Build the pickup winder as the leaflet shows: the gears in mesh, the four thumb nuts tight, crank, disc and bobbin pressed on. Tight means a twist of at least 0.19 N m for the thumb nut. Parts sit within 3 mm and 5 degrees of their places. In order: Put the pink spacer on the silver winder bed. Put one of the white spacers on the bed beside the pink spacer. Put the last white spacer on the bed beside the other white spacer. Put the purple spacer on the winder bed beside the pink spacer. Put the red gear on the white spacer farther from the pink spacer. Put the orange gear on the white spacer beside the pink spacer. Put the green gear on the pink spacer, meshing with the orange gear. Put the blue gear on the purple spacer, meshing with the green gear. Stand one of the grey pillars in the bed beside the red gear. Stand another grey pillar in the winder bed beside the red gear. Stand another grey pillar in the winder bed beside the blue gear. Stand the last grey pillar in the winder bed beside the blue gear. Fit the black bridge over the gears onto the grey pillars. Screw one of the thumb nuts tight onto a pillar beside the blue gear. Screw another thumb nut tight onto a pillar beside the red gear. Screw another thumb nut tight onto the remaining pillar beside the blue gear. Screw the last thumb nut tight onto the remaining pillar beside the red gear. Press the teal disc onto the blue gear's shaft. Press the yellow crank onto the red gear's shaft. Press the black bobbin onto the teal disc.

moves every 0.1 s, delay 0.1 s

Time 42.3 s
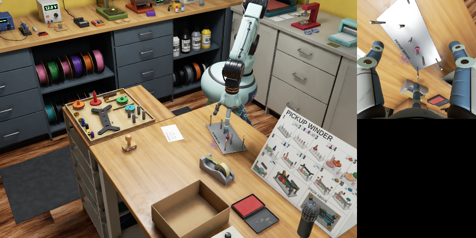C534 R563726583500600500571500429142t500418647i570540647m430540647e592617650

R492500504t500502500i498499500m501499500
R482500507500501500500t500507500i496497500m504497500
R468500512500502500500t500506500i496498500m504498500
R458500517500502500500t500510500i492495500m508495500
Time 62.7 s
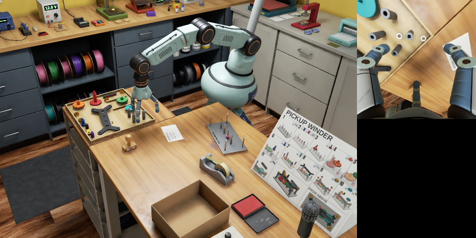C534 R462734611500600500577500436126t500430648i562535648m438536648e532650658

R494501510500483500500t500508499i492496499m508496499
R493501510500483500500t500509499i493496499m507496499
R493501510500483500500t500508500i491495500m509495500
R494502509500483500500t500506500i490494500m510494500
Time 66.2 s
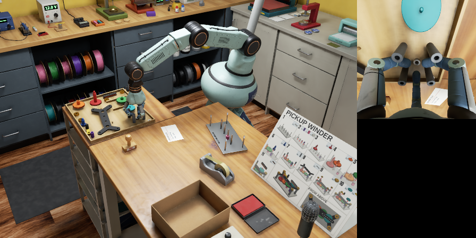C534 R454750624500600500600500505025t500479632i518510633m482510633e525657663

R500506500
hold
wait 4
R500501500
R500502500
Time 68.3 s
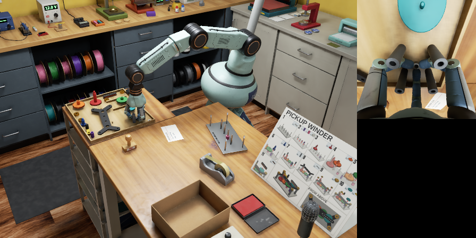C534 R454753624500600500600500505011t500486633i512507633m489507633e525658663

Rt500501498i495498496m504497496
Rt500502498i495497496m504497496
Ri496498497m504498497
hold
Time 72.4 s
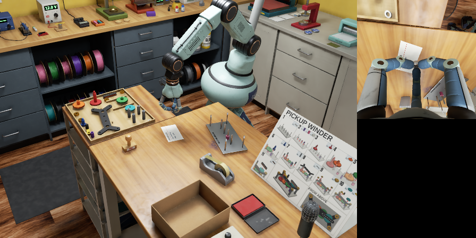C534 R503732610499600500599500514010t500486631i511506632m490506633e560622657

R541500488500497499500
R542500488500497499500
R542499487500497500500
R540499487500498500500
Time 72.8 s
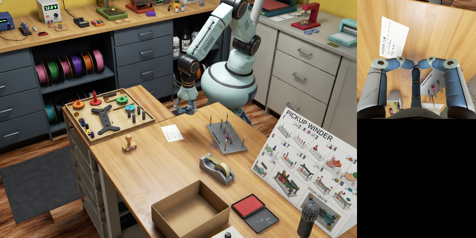C534 R521732604500600500598500519010t500486631i511506632m489505633e571618655

R540501488500498499500
R540502488500498499500i498498498m502499498
R539500487500497500500
R539499487500497500500
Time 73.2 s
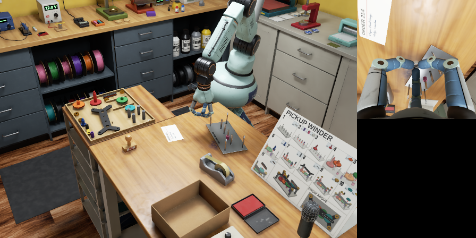C534 R538732599500600500597500522010t500486631i511506632m489505632e581616654

R539499488500498499500
R538501489500498499500
R528505492
R518507495
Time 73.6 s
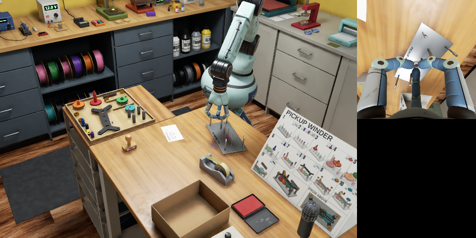C534 R553732595500600500597500525010t500486631i511506632m489505632e587615653

R513509496
R512509496
R507507498
hold
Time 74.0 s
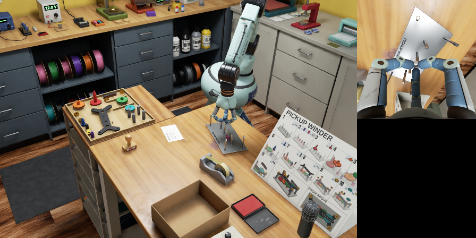C534 R561736593500600500597500526010t500486631i511506632m489505632e590616651

R500502500
R500502500
hold
hold
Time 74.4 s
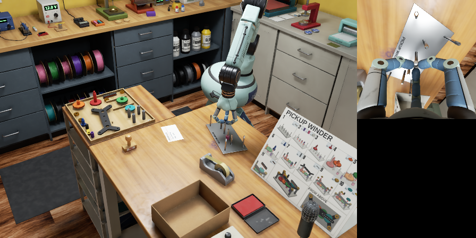C534 R561737593500600500597500526010t500486631i511506632m489505632e590617651

hold
hold
Rm502500499
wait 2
R501501500
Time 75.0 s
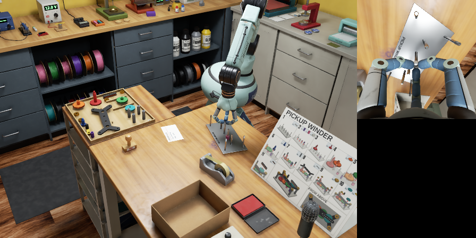C534 R561737593500600500597500526010t500486631i511506632m489505632e590617651

R501501499
R501502499
R500502500
R499502500
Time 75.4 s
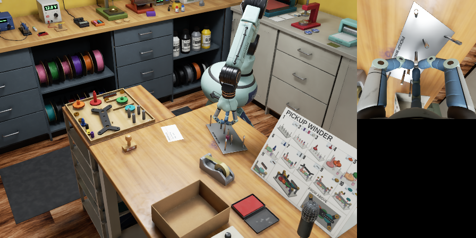C534 R561738592500600500597500526010t500486631i511506632m489505632e590617650

R499503500
R500503500
R500503500t500501500
R500503500
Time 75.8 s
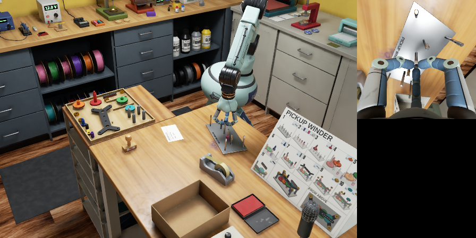C534 R561739592500600500597500526010t500486631i511506632m489506632e590618650

R500503500
R500503501t500501499
R500503501
hold
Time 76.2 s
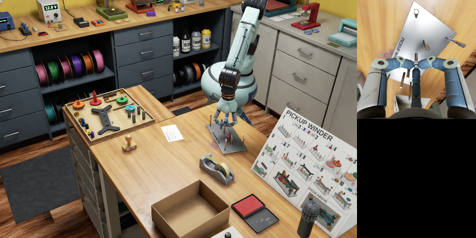C534 R561740593500600500597500526010t500486632i511506632m489506632e590618649

hold
hold
R500503500
R501506500m503499499
R501509500
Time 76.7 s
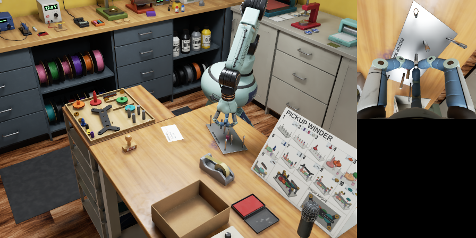C534 R561741593500600500597500526010t500486632i511505632m489506632e590619649

R501511501
R500513500t500502499m503499498
R500514500
R500514500
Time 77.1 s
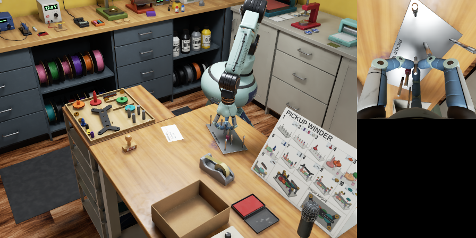C534 R561746593500600500597500526010t500485632i511505632m489506632e589621647

R500513501
R500509500i497499499
R500504500t500503498
R500502500
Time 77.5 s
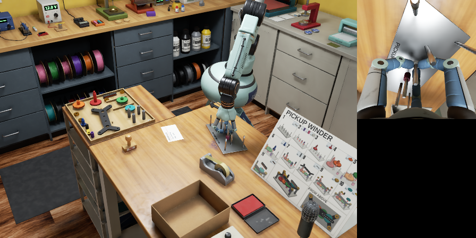C534 R561751593500600500597500526010t500485632i511505632m489506632e588624644

R500502500i497499498m504498497
hold
R500501500
hold
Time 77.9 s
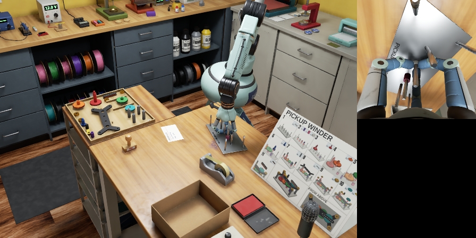C534 R561751593500600500597500526010t500486632i511505632m489506632e588624644

hold
Rt500502499i498499499m503498498
Rt500501500i499500500m501499500
Rt500499500i501501500m499501500
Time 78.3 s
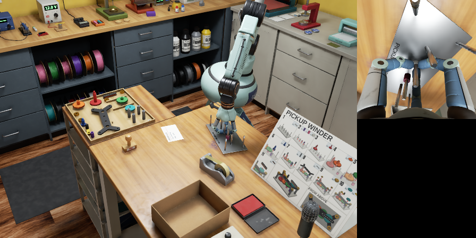C534 R561751593500600500597500526010t500485632i511506632m489506632e588624644

Rt500497500i503502500m497502500
Rt500494500i505503500m495503500
Ri506504500m493504500
hold
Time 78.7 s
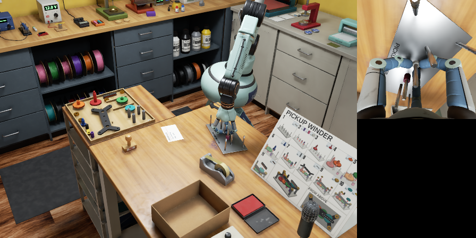C534 R561752593500600500597500526018t500481632i514508632m486508632e588624644

hold
hold
hold
hold
R501494500
